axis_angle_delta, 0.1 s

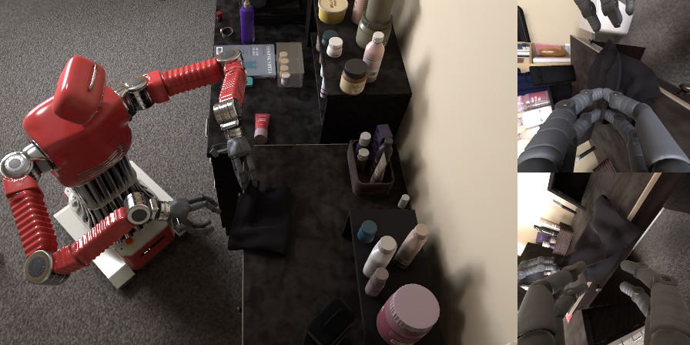R 671 91 56, 52 70 -49, 10 -62 -78, 49, tips 18 -33 146, 18 33 146, -18 33 146, -18 -33 146. L 689 237 107, 73 -36 -57, -51 26 -82, 0, tips 19 3 147, 18 -6 148, -18 -9 148, -18 6 148. Camera 1248 -284 1300, -39 40 -83, 72 70 0

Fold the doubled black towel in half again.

right position: -0.7 0.6 -0.9; rotation: 0.55 0.72 -0.42 6.0; gripper: 4.9; thumb: 0.0 0.0 0.0; index: 0.0 0.1 0.0; middle: 0.0 0.1 0.0; ring: 0.0 0.0 0.0
left position: 0.0 0.0 0.0; rotation: 0.55 -0.78 0.28 0.1; thumb: 0.0 -2.5 -1.6; index: 0.0 3.8 -2.7; middle: 0.0 4.0 -2.7; ring: 0.0 -3.8 -2.7
